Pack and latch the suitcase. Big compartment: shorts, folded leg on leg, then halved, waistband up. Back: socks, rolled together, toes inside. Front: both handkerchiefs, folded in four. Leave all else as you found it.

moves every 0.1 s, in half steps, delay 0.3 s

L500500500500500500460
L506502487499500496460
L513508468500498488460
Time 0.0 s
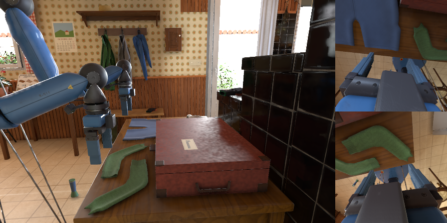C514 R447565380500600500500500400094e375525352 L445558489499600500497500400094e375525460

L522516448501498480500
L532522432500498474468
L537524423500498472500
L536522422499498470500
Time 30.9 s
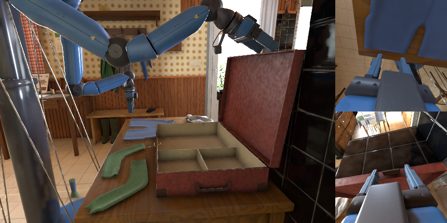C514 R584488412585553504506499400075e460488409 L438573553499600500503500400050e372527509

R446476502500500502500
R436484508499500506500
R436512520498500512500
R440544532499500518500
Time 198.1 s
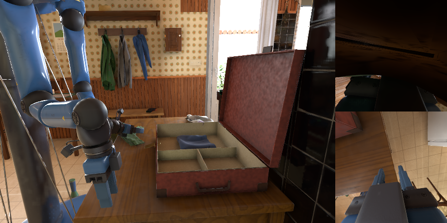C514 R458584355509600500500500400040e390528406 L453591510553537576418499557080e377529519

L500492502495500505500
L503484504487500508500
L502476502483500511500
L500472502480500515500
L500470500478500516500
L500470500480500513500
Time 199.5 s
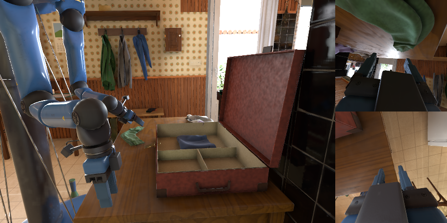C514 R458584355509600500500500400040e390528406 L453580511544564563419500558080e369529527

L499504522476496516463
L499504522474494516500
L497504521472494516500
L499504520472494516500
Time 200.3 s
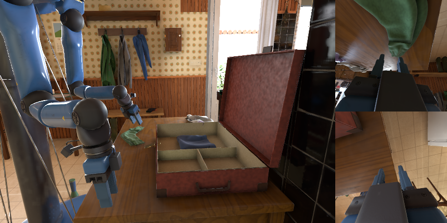C514 R458584355509600500500500400040e390528406 L453582518527587542415501552038e364529526

L497500521474494516500
L499502520474494516500
L498504516474496516500
L499506508472498516500
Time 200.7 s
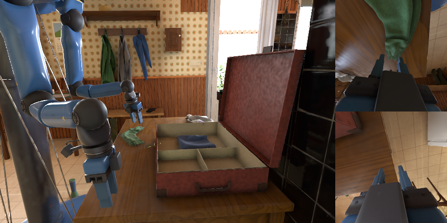C514 R458584355509600500500500400040e390528406 L452582523514596523413501549038e366529523

L500506502472500514500
L500506502472500514500
L500506500472500516500
L500506500472500516500
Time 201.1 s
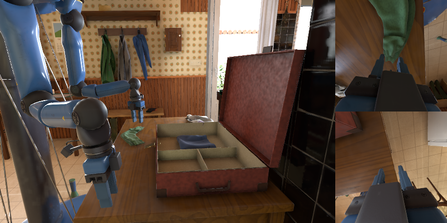C514 R458584355509600500500500400040e390528406 L452583526502600502411501546038e372529521

L500506502472500514500
L500506502472500514500
L500504502472500514500
L500504502472500514500
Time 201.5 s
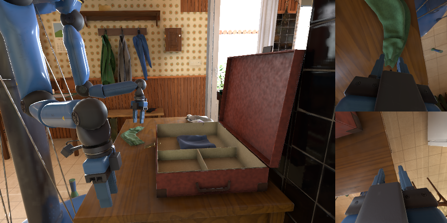C514 R458584355509600500500500400040e390528406 L452585526491598481411501546038e380529522

L500504502472500514500
L502502502472500514500
L502502502474500514500
L500502502479500511500
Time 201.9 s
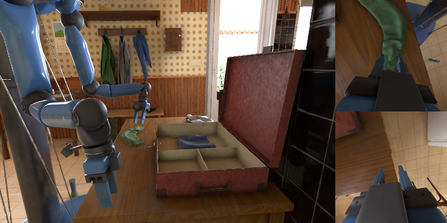C514 R458584355509600500500500400040e390528406 L452586527481589460411501546038e388528526

L500500502485500508500
hold
L500500500498500500500
hold
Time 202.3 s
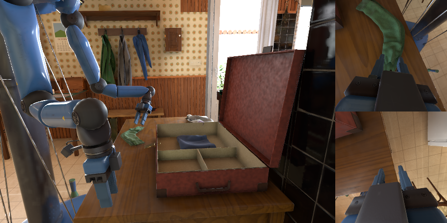C514 R458584355509600500500500400040e390528406 L453587527472577443411501546038e397526531

hold
L495508497498500500500
L493518493496500503500
L493520491
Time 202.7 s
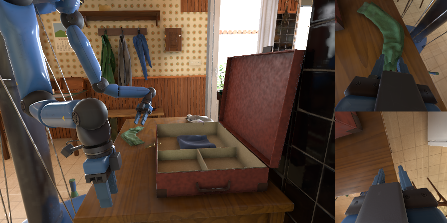C514 R458584355509600500500500400040e390528406 L453587528471575440411502546038e399526532

L495518491498500502500
L495512495
L498504498498500500500
hold
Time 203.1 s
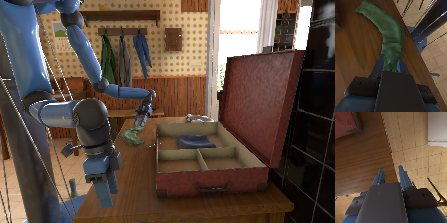C514 R458584355509600500500500400040e390528406 L452590526470573439411501545038e399526532

hold
L500498500500500500462
hold
L500500500
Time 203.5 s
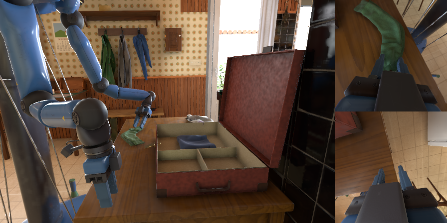C514 R458584355509600500500500400040e390528406 L451591526469572438411501545038e399525532

hold
hold
hold
hold
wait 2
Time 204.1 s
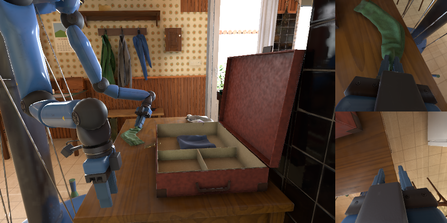C514 R458584355509600500500500400040e390528406 L451591526469572438411501545009e399525532

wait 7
L503496504
L505492507
L506492511
L506494513
L508498515
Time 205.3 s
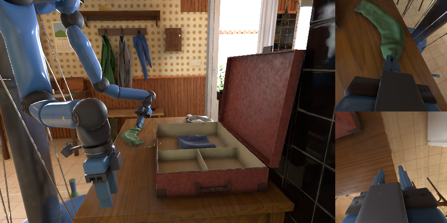C514 R458584355509600500500500400040e390528406 L451591526469572438411501545005e399525532

L509502517
L506502515
L505502509
hold
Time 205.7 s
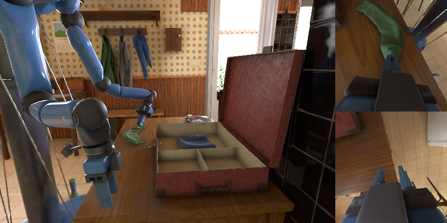C514 R458584355509600500500500400040e390528406 L453590529469572438411501545005e401525534

L500500502
hold
hold
hold
L498500498508500497500
